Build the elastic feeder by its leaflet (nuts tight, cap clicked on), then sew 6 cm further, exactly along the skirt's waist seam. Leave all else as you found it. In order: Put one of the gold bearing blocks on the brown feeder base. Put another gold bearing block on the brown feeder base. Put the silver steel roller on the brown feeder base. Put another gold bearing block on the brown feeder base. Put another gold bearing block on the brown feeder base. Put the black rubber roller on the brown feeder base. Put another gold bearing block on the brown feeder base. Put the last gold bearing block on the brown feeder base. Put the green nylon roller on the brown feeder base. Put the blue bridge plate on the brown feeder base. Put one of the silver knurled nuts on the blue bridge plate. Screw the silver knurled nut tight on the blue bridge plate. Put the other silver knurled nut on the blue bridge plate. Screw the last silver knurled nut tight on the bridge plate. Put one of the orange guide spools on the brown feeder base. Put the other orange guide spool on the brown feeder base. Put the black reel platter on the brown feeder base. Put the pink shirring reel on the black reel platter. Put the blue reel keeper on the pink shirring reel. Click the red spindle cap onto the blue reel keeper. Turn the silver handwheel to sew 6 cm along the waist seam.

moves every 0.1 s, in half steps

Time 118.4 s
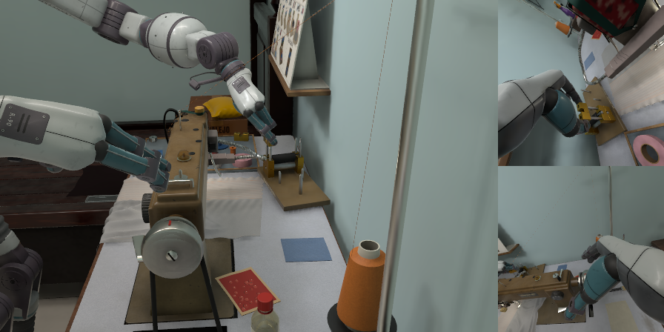C524 R454557385514571569598500480119t521486652i530630654m506630655e330581381 L511603530549586510472505596024t521473653i522412655m509444579e397544627

L498510501
hold
hold
hold
L500500500
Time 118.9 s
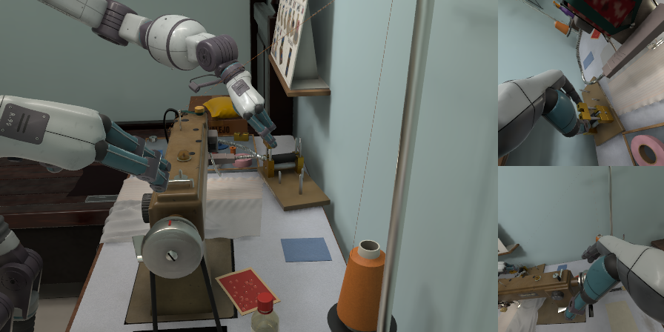C524 R454557385514571569598500480119t521486652i530630654m506630655e330581381 L511604530549586510472505596024t521473653i522412655m509444579e397545627

L500504500
L500520500
L500536500
L499538498
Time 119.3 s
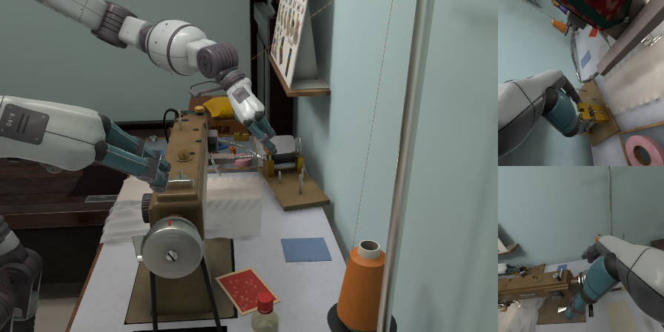C524 R454558385514571569598500480119t521486652i530630654m506630655e330581381 L511610530549586510472505596024t521473653i522412655m509444579e396547626

L499528498
L500516500
hold
hold
